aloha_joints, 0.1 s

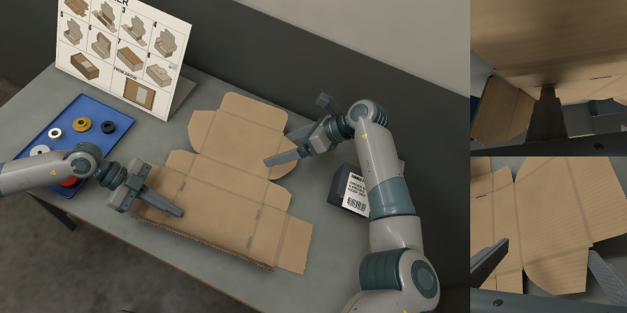R joints 74 40 -66 58 -76 84 -47, 749 -291 89, 2 55 -83, 88 -40 -24, 128. L joints 47 33 -64 104 -84 50 -49, 522 -56 19, -9 -86 -50, 99 -11 0, 0. Torso joints 658. Camera 266 -156 806, 51 -2 -86, 20 -97 14
[0.824, 0.573, -1.126, 1.811, -1.458, 0.878, -0.847, 0.00, 1.286, 0.693, -1.146, 1.015, -1.323, 1.474, -0.819, 1.00, 0.658]

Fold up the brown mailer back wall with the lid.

[0.827, 0.567, -1.150, 1.799, -1.491, 0.890, -0.826, 0.00, 1.298, 0.682, -1.145, 0.988, -1.309, 1.504, -0.824, 1.00, 0.656]
